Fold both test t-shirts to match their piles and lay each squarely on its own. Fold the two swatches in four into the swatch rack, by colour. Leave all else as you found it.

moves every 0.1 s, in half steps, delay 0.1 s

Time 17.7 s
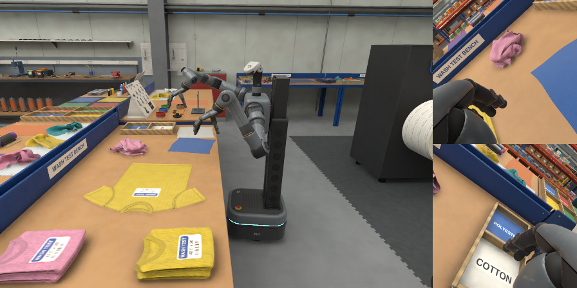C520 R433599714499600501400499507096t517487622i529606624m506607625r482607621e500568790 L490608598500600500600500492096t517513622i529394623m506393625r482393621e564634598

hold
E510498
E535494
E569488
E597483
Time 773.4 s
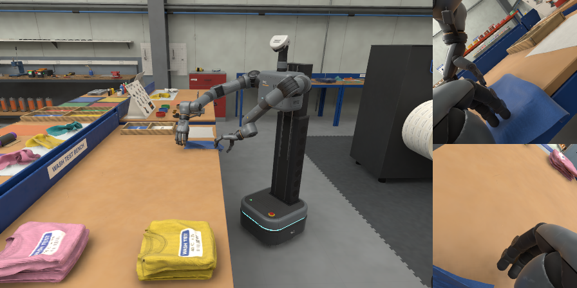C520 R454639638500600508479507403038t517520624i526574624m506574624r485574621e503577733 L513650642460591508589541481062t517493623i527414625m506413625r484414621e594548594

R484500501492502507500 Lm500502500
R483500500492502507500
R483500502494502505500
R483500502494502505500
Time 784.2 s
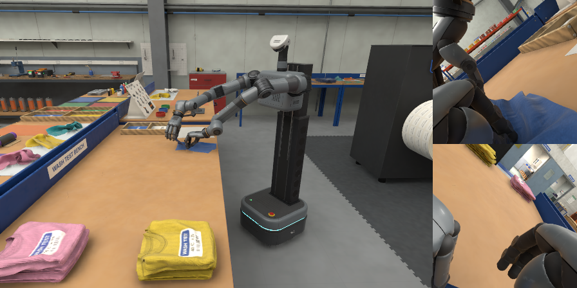C520 R438631635484597482476479405038t517519624i526574624m506574624r485574621e503578737 L462646640459591508589542481000t515454622i524449625m506449624r487452621e567554623

Rt497503499
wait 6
R498498503498500496500
R498498509496502489500t497502500i500501500
R498498516496504482500
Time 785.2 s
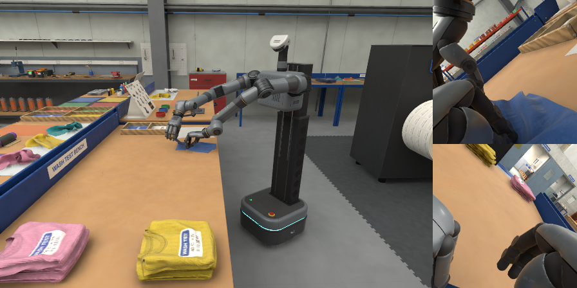C520 R439631635485597482476479405037t517520623i526574624m506574624r485574621e503578737 L462646640459591508589542481000t515454622i524449625m506449624r487452621e567554623

R500500520494504478500t498501500m500501500r500501500
R501502518494504475500
R501504518494504475500t499500499i500501500m500501500r500501500
R504504518493504472500
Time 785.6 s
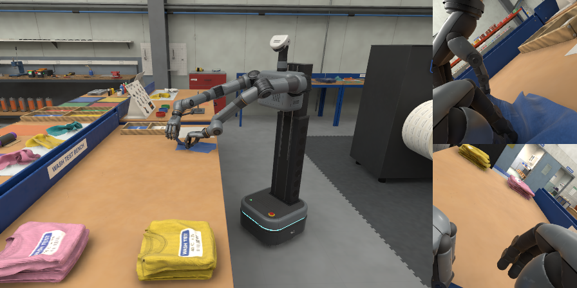C520 R439631638499598478470479407038t516520624i526574624m506575625r485575621e503578738 L462646640459591508589542481000t515454621i524449625m506449624r487452621e567554623

R503504520493506472500t499499500m500501500r500501500
R503504520494506475500t500498500
R503504520494504475500t500498500i500501500m500501500r500501500
R504506521494504475500t501498500
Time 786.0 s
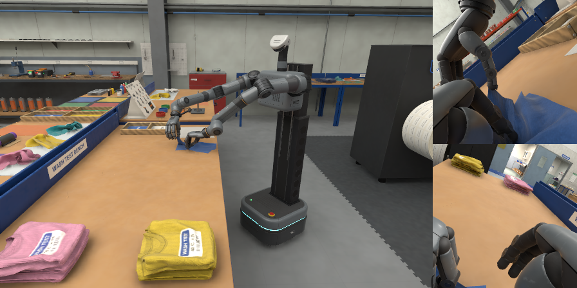C520 R441631642517595472462480409040t515519623i526575624m506576625r485576621e503579738 L462646640459591508589542481000t515454621i524449625m506449624r487452621e567554623

R506508519494506475500t501498500i500501500m500501500r500501500
R508510523491508476500
R510510523491508476500t500498500i500501500m500501500r500501500
R510510523491508476500t500498500
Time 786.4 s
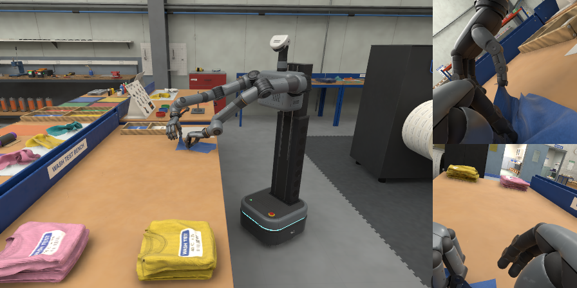C520 R442632646532588466455482412043t517517623i526576624m506577625r485577621e504581740 L462646640459591508589542481000t515454621i524449625m506449624r487452621e567554623

R509508522491508476500t500497500i500501500m500501500r500501500
R508508523492508477500i500501500r500501500
R506506522492508477500t499496500i500501500m500501500r500501500
R505504524491506478500r500501500 L503510500
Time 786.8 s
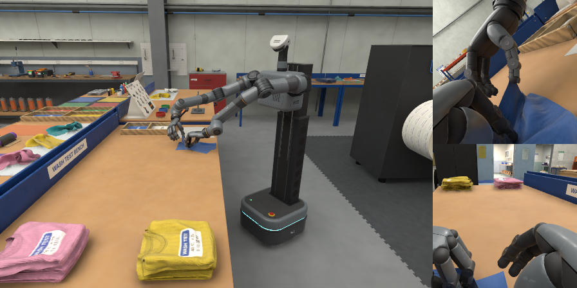C520 R445634651545579458447486417044t517516623i526577624m506578625r485578621e505584744 L462646640459591508589542481000t515454621i524449625m506449624r487451622e567554623

R502504524492506481500
R499502522495504486500
R496498522
R495494524500498497500e496492515
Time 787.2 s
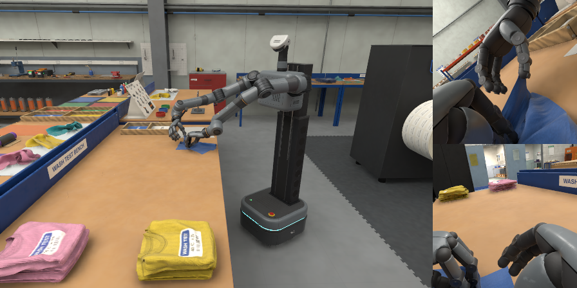C520 R446635655553569451441488420046t517516623i526578624m506578625r485578621e506587746 L462646641459591509589542481000t515454621i524449625m506449625r487452622e567554623

R495490524e497490518
R494486525t499495500e496492519
R493486522500500497500
R493486520
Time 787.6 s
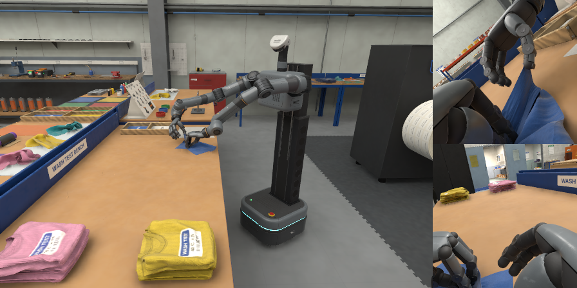C520 R446633660554568451441489420046t517516623i526578624m506578625r485578621e505586750 L462646641459591509589542481000t515454621i524449625m506449624r487452622e567554623

R492484521
R493484520500498500500
R492486517
Rt499494500
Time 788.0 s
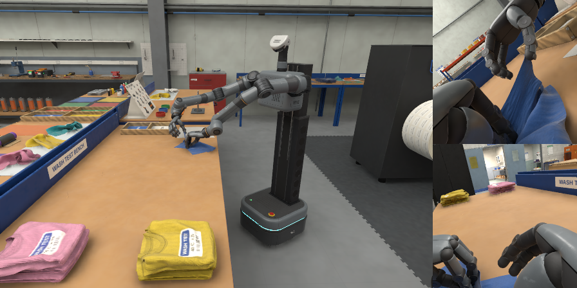C520 R445631663555567450441489420045t517517624i526578624m506578625r485578621e505585753 L462646641459591509589542481000t515454621i524449625m506448625r487452621e567554623

hold
hold
hold
Rt500494500
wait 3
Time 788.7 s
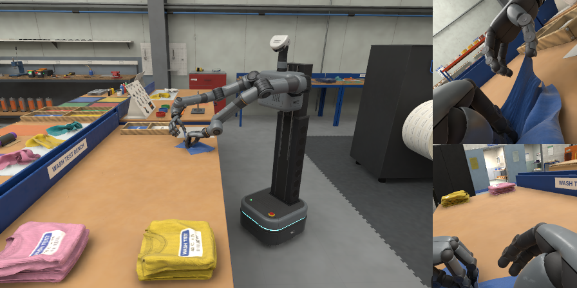C520 R445630663555567450441488420046t517515624i526578624m506578625r485578621e505585753 L462646641459591509589542481000t515453621i524448625m506449625r487452621e567554623

R496496502
R495500496
R497502490t499495499
R500506483
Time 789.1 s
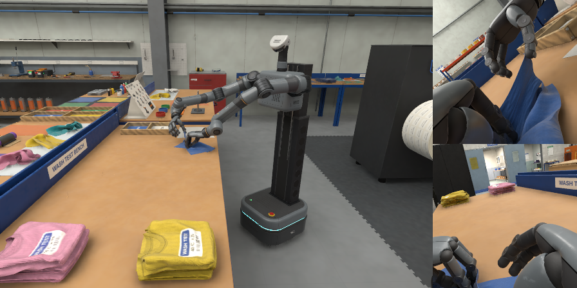C520 R445631662555567450441488420047t517514624i526578624m506578625r485578621e505585753 L462646641459591509589542481000t515453621i524449625m506449625r487452621e567554623

R501508478
R501510476
R501510478t500499500
R502508484t500501500
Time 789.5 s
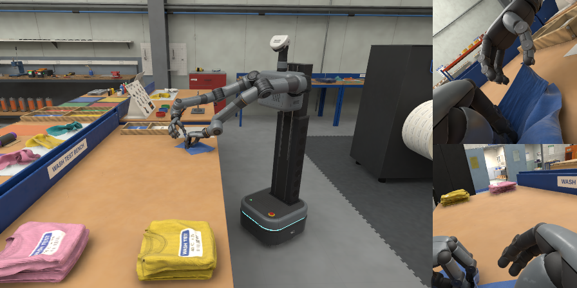C520 R446633658555567450441489420051t516511623i526578624m506578625r485578621e505585747 L462646640459591509589542481000t515453621i524449625m506449625r487452621e567554623

R500504493500500500500t500503500
R500502497t501504500
hold
hold
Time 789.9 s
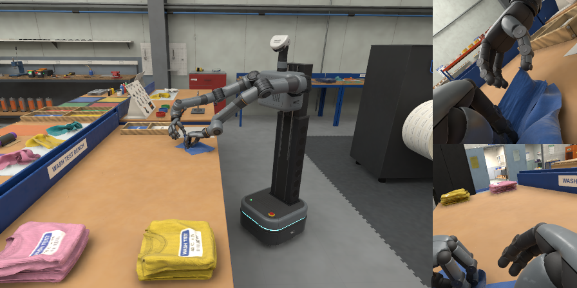C520 R446633657555567450441489420048t517514623i526578624m506578625r485578621e505586746 L462646640459591509589542481000t515453621i524449625m506449625r487452621e567554623

hold
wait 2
R498500496t500499500i500502500m500502500r500502500
R496500495t500498500i500503500m500503500r500503500
R493500492t500492500i501509500m500508500r499508500
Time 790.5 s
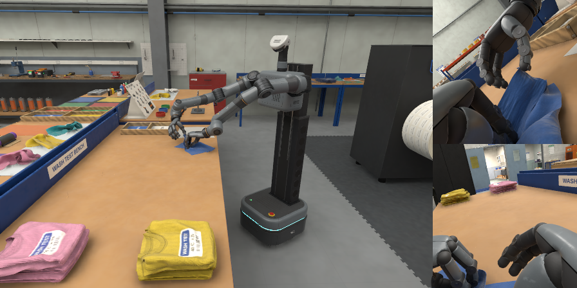C520 R446633656555567450442489420048t517514623i526579624m506579625r485579621e505585745 L462646640459591508589542481000t515453621i524449625m506449625r487452621e567554623

R492498491t500498500i500502500m500502500r500502500
R491496488t500494500i501505500m500506500r500505500
R491498486t500498500i500501500m500502500r500501500
R491498488t500493500i501507500m500507500r499507500
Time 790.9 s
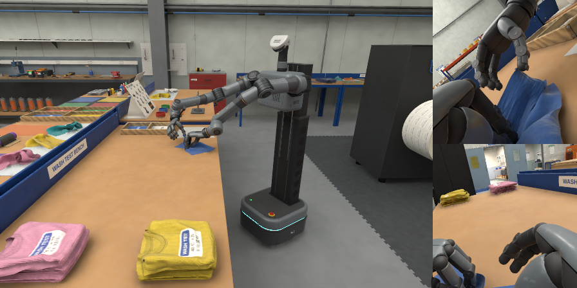C520 R444632655555567450442489420058t517510623i527584625m506584625r484584621e505584742 L462646640459591508589542481000t515453621i524449625m506449625r487452621e567554623

R491496488t500499500i500501500m500501500r500502500
R490498490t500494500i501506500m500505500r499506500
R490498490t500498500i500502500m500501500r500502500
R493500490t500493500i501507500m500507500r499507500
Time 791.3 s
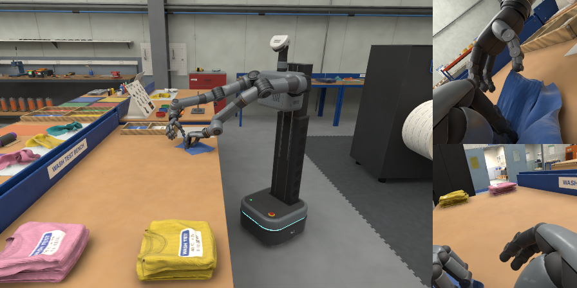C520 R442631653555567450441489420067t517505623i527589625m506589625r484589621e504581736 L462646640459591508589542481000t515453621i524449625m506449625r487452621e567554623

R493500492t500489500i501510500m500511500r499510500
R496500495t500485499i501511500m500516500r499511500
hold
Ri501505499r499506500
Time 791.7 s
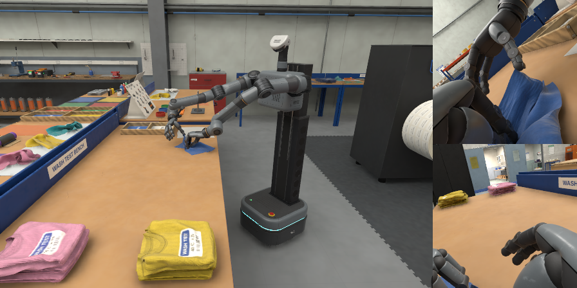C520 R441631651555567450441489420092t517492623i529601625m506601625r483600621e504578730 L462646640459591508589542481000t515453621i524449625m506449625r487452621e567554623

Rr500505500
hold
Rr500501500
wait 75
R498496499
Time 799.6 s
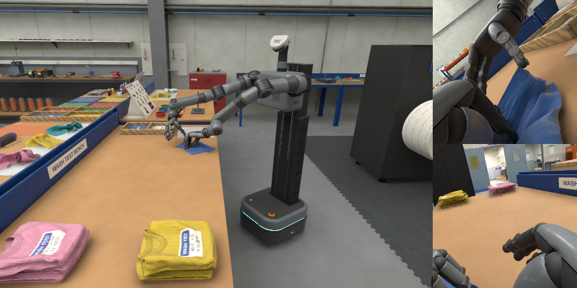C520 R441631651555567450442489420096t517488622i529605624m506607625r482607621e504578730 L462646640459591508589542481000t515453621i524449625m506449625r487452621e567554623

R501492496500500503500
R502488494499500504500
R505484494498502506500
R506482492498502506500
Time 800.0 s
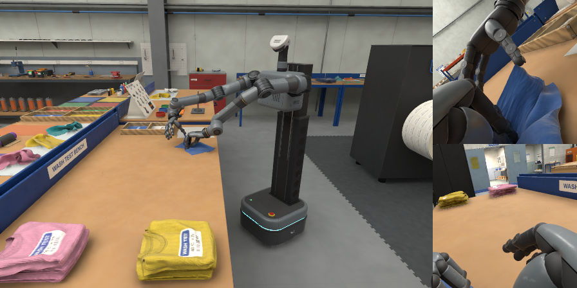C520 R442629650553568450442487420096t517488622i529605624m506607625r482607621e504580734 L462646640459591508589542481000t515453621i524449625m506449625r487452621e567554623

R506482492498500506500e496498529
R503480492498500506500e495494524
R503482492501500506500
R502488494499500504500
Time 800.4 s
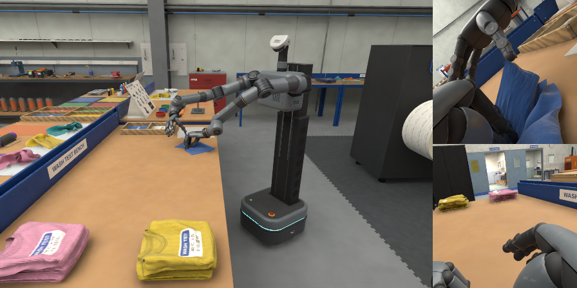C520 R443625649550570449442483420096t517488622i529605624m506607625r482607621e503581742 L462646640459591509589542481000t515453621i524449625m506449625r487452621e567554623

R501490496
R500494497t501499500
R498498499500500500500
hold
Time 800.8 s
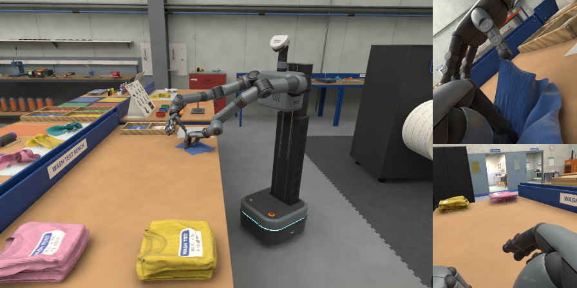C520 R443623648548571449442482420096t517488622i529605624m506607625r482607621e503581744 L462646640459591509589542481000t515453621i524449625m506449625r487452621e567554623

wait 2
Rt500499500
R500500500t500496499i501505498m500502499
Rt500489495i501513493m500508495r500504498
Rt500482490i502522486m500516489r499511493
Rt500480486i502518487m500518487r498519487
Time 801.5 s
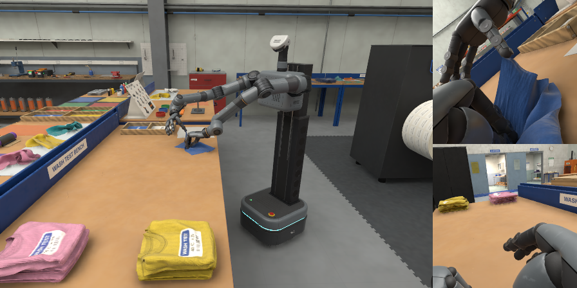C520 R444623648548571449442482421096t517484621i529610622m506610623r482608621e503581744 L462646640459591509589542481000t515453621i524449625m506449625r487452621e567554623

Rt501484488i502514488m500511491r498515489
Ri501504494m500509492
Rt501488491i500503496m500505496r499506494
Rt501488490i500502498
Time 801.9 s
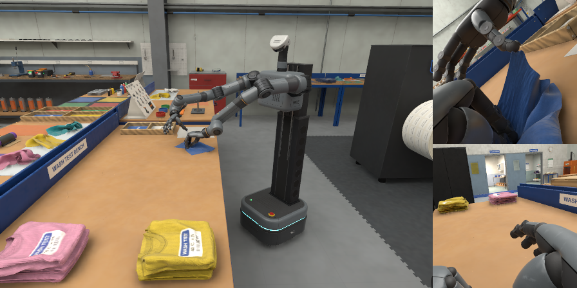C520 R444624648548571448442481421096t516472613i532628609m506627610r480626608e504582744 L462646641459591509589542481000t515453621i524449625m506449625r487452621e567554623

Rt501487488
Rt502487488
Rt502488489
hold
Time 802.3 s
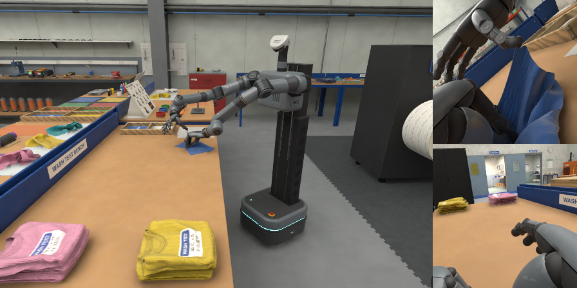C520 R444623648548571448442481421096t517466608i532630607m506631608r480630604e504582744 L462646641459591509589542481000t515453621i524449625m506449625r487452621e567554623

Rt501490490
hold
Rt500491491
hold
hold
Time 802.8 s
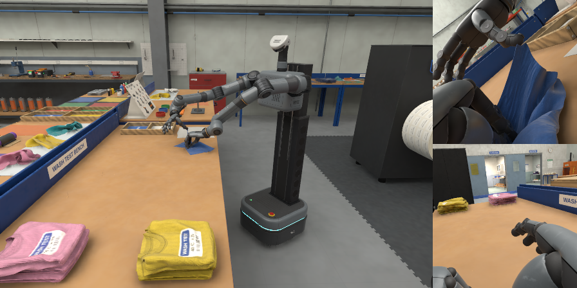C520 R444623648548571447442481421096t517464607i532630607m506631608r480630604e504582744 L462646641459591509589542481000t515453621i524449625m506449625r487452621e567554623

R496494505t500491491
R497492508 L504512495
R496490509
R497490510 L505514494
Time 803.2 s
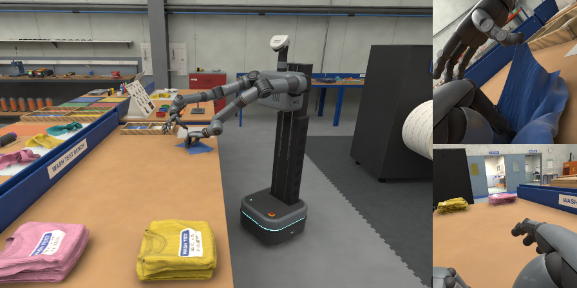C520 R443623648548571447442480421096t517463606i532630607m506631608r480630604e504582745 L462646641459591509589542481000t515453621i524449625m506448625r487452621e567554623

R497488510 L503516492
R494488511
Rt501490490
R496492509
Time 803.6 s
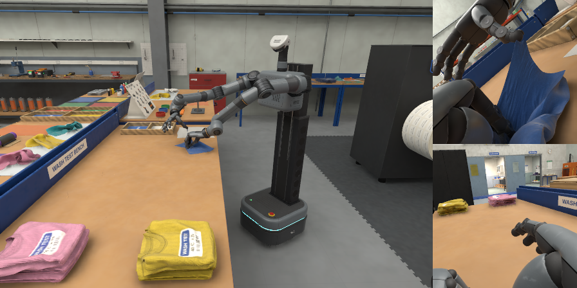C520 R443622649547570447442480421096t516465608i532630607m506631608r480630604e503582746 L462646641459591509589542481000t515453621i524449625m506448625r487452621e567554623

Rt502489488
R495494506t502488488
Rt502487487
hold
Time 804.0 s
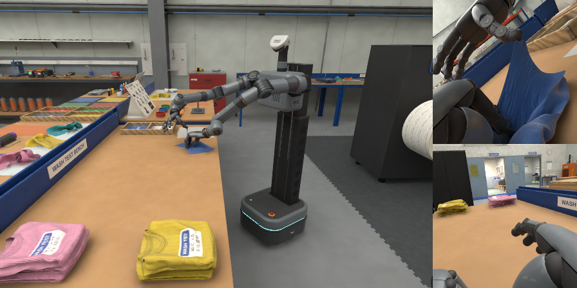C520 R443622649547570447441480422096t516465608i532630607m506631608r480630604e504582747 L462646641459591509589542481000t515453621i524449625m506448625r487452621e567554623

Rt502487486
R497496508t502486486
R496500512t502486485 L504516491
R495506516 L504514491
R496512522
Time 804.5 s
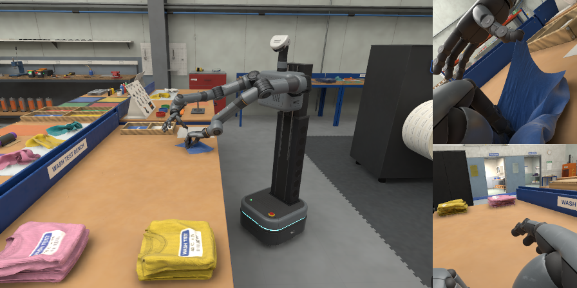C520 R443622650547570447441479422096t517465608i532630607m506631608r480630604e504582747 L462646641459591509589542481000t515453621i524449625m506448625r487452621e567554623

R496516522t501485484 L504512491
R496516522 L504510491
R496514522t500485483
R498512519t499486484 L502508491
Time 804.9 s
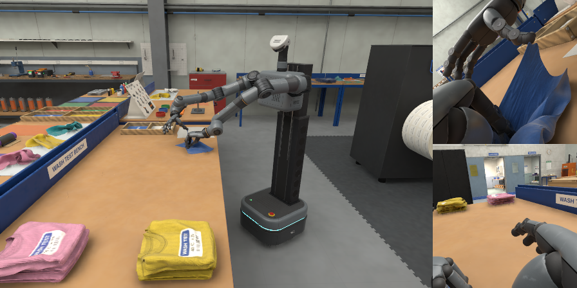C520 R443626653547570447441480422096t518464607i532630607m506631608r480630604e504584748 L462646641459591509589542481000t515453621i524449625m506448625r487452621e567554623

R499506514
R498502509
Rt498487485
hold
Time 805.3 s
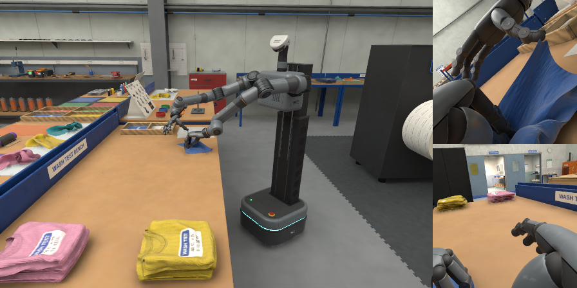C520 R443628655548570447441481421096t519463606i532630607m506631608r480630604e505584749 L462646641459591509589542481000t515453621i524449625m506448625r487452621e567554623

Rt497487485
hold
Rt499501501i500499501
Rt499505505i499494506m500497503r500499501
Rt500513510i499489510m500491508r501494506
Rt500516511i498483513m500482514r501487511
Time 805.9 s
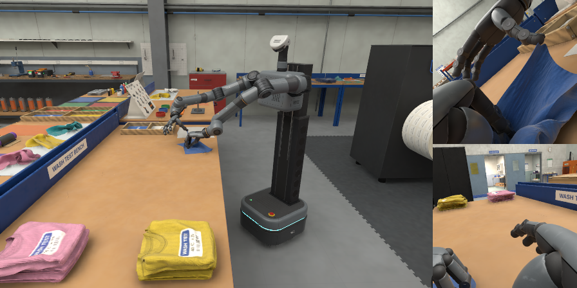C520 R443628655548571448442481421096t517468611i531627610m506629610r480630605e504584749 L462646640459591509589542481000t515453621i524449625m506448625r487452621e567554623

Rt500516509i498484510m500481513r502485512
Ri499486507r502484511
Rm500493503
Rm500497501r501493504
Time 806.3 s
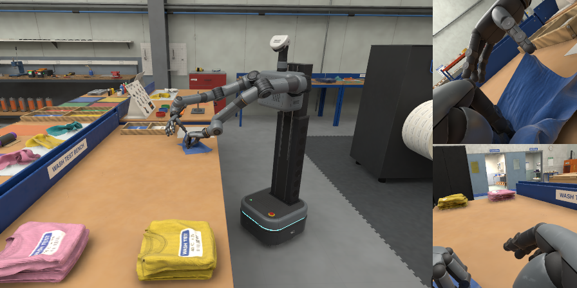C520 R443628656548571449442482421096t517486621i529606623m506609624r482612619e504584749 L462646640459591509589542481000t515453621i524449625m506448625r487452621e567554623

Rr500497501
hold
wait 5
Rt500507502i500498501m500497500r500497500
Ri500495501m500495500r500495500
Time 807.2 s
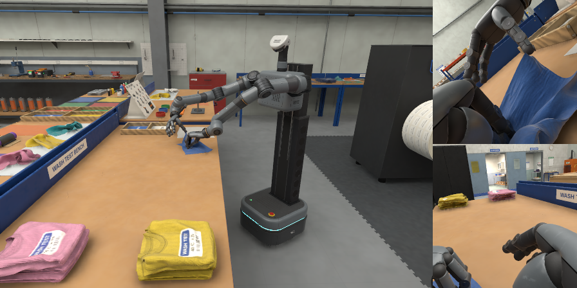C520 R443628656548571449442482420096t517487622i529604624m506607624r482607621e504584748 L462646640459591508589542481000t515453621i524449625m506448625r487452621e567554623

Rm500494500r500495500
Rt500503501i500499500m500499500r501494500
Rt500508501i500498500m500499500r501494500
Rt500502500i500499500m500497500r500498500
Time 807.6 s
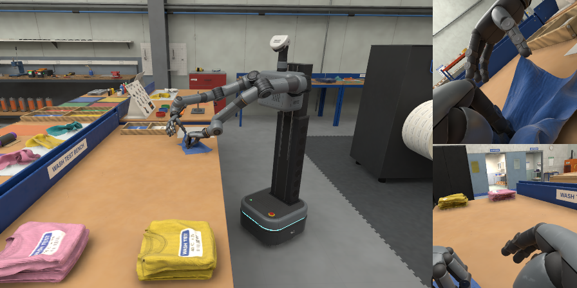C520 R443628656548571449442482420091t517494624i528600625m506602624r483600621e504584748 L462646640459591508589542481000t515453621i524449625m506448625r487452621e567554623

Rt500503499i500496499m500495500r500495500
Rt500501499i500496499m500494500r500495500
Rt500503500i500496500m500495501
Rm500499500r500497500
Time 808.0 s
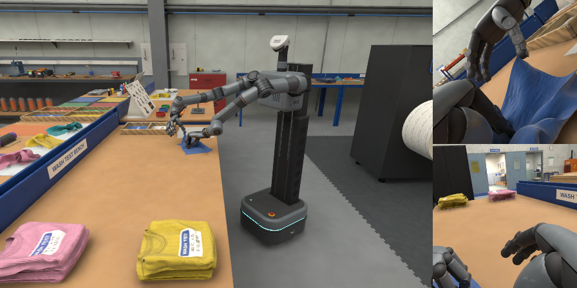C520 R443628656548571449442482420081t517498624i528595624m506597624r483594621e504584748 L462646640459591508589542481000t515453621i524449625m506448625r487452621e567554623

Rt500513501i499492501m500496500r500496500
Rt500501500i500498500m500498500r500499500
Rt500504500i500498500m500498500r500497500
Rt500495499i500503499m500499500r500502500
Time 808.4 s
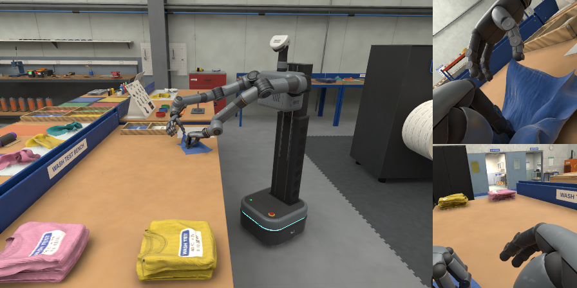C520 R443628656548571449442482420069t517506624i527589625m506593625r484590621e504584748 L462646640459591508589542481000t515453621i524449625m506448625r487452621e567554623

Rt500499500i500499500m500497500r500497500
Rt500502500i500496500m500495500r500495500
Ri499495500m500495500
Ri500496500m500495500
Rt500503500i500497500m500496500
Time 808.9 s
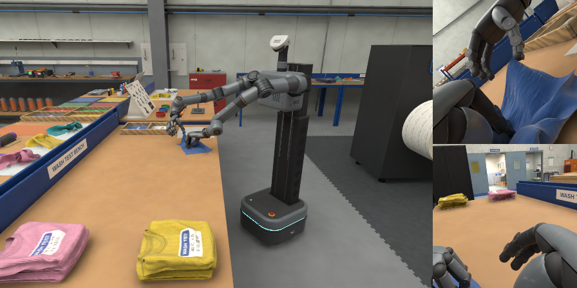C520 R443628656548571449442482420065t517506624i527587625m506588625r484586621e504584749 L462646640459591508589542481000t515453621i524449625m506448625r487452621e567554623

hold
Rt500499500m500499500r500498500
Rt500505500i500496500m500498500r501494500
Rt499500500i500498500m500498500r500498500
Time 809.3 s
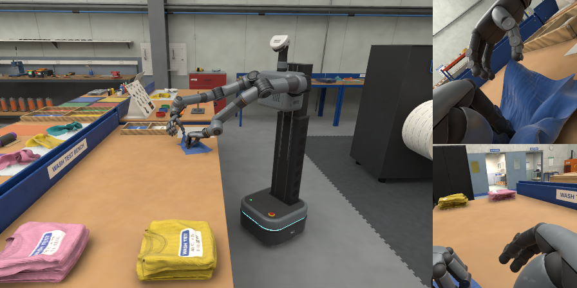C520 R443628656548571449442482420061t517507624i527584625m506585625r484584621e504584749 L462646640459591508589542481000t515453621i524449625m506448625r487452621e567554623

Rt499506500i500495500m500495500r500495500
Rt500503500i500495500m500495500
Rm500495500
Rt500503500
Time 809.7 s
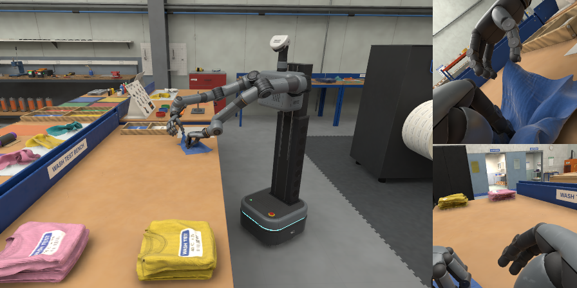C520 R443628656548571449442482420051t517512624i526579625m506580625r485579621e504584749 L462646640459591508589542481000t515453621i524449625m506448625r487452621e567554623

Rr500499500
Rt500500499r500499500
Rt500507499i500494499m500497499r501493500
Rt500502500i500498500m500498500r500498500
Rt500505500i500495500m500495500r500495500
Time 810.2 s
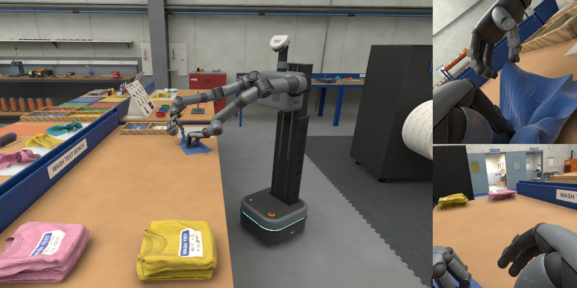C520 R443628656548571449442482420045t517515623i526576625m506577624r485576621e504584748 L462646640459591508589542481000t515453621i524449625m506448625r487452621e567554623

Rt500504500i500496500m500496500r500496500
Rt500505500m500495500
Rt500504500i500498500
Rt500504500i500498500m500499500r500496500
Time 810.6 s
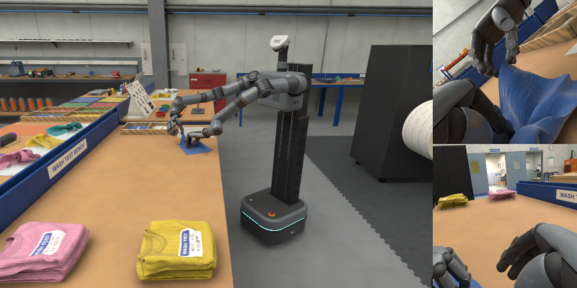C520 R443628656548571449442482420034t517520624i526571624m506572624r485570621e504584748 L462646640459591508589542481000t515453621i524449625m506448625r487452621e567554623

Rt501513497i499493499m500497499r500495500
Rt500502500i500499500m500499500r500499500
Rt500507499i500497500m500497500r500497500
Rt499497502i500500501m500499501
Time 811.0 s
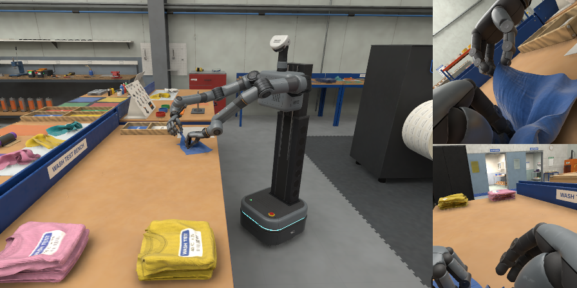C520 R443628656548571449442482420022t517529622i525566624m506569624r486566621e504584748 L462646640459591508589542481000t515453621i524449625m506448625r487452621e567554623

Rt500502500i500497500m500496500r500496500
Rt500502500i500496500m500495500
Rt501507498i500496499m500498499r500497500
Rt502517495i499491497m500496498r500497500
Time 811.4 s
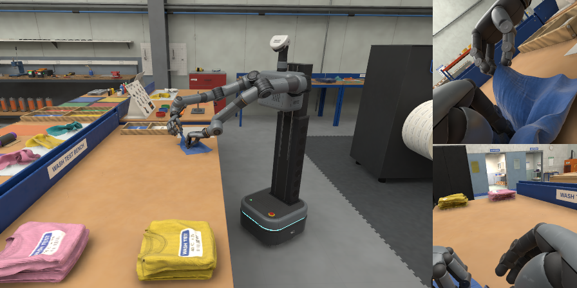C520 R443628656548571449442482420019t517529623i525564624m506565624r486563621e504584748 L462646640459591508589542481000t515453621i524449625m506448625r487452621e567554623

Rt500499500i500500501m500500501r500499500
Rt500504499i500497500m500497500r500497500
Rt499492503i500504502m500500501r500502500
Rt500501500i500498499m500499499r500498500
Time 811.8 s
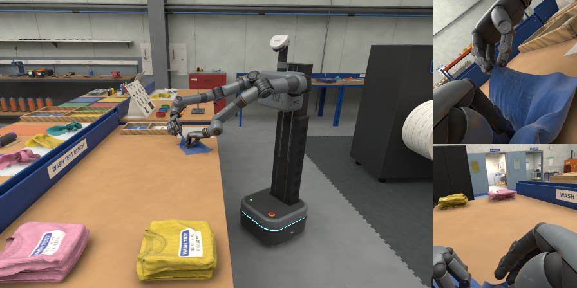C520 R443628656548571449442482420008t518536622i525559624m506562624r486560621e504584748 L462646640459591508589542481000t515453621i524449625m506448625r487452621e567554623

Rt499497502i500499501m500498501r500497500
Rt500502501i500496500m500496500r500495500
Ri500496500r500495500
Rt500505500i499494500m500495500r500495500
